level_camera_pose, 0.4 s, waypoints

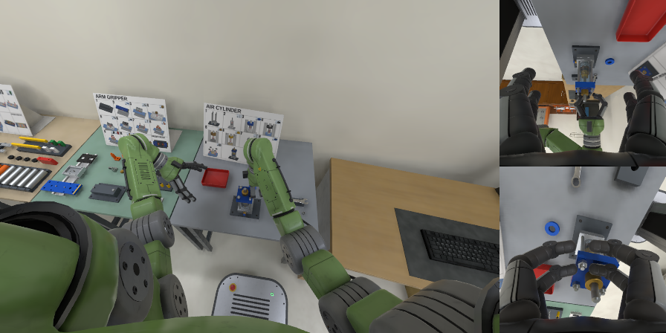R 26 691 381, 0 100 0, 11 0 -99, 15, tips 18 -16 131, 18 15 131, -18 16 130, -18 -16 130. L -216 639 378, 64 76 -10, 15 0 99, 126, tips 18 74 147, 18 -74 147, -18 -74 147, -18 74 147. Base. Camera 840, 0 81 59, 100 0 0
R507673345500600500511500401015t500500500i500500500m500500500r500500500 L446660345564576490515500599126t500500500i500500500m500500500r500500500 B500500500

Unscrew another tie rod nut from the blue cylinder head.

R507673345500600500512500401006t500506500i500495500m500495500r500505500
